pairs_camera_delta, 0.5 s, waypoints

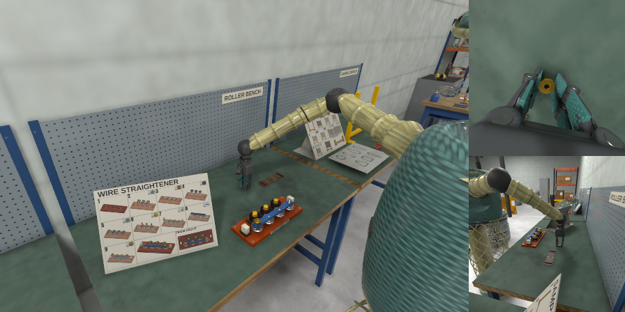R 56 162 1391, -1 88 47, -66 -35 66, 26. Base. Camera 808, 2 -89 -46

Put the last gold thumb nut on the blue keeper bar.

position x=+25 y=-55 z=-54 rotation rx=+0.1 ry=-25.2 rz=-13.3 grip=-10 | base forward=+0 left=+0 turn_left=+0.0
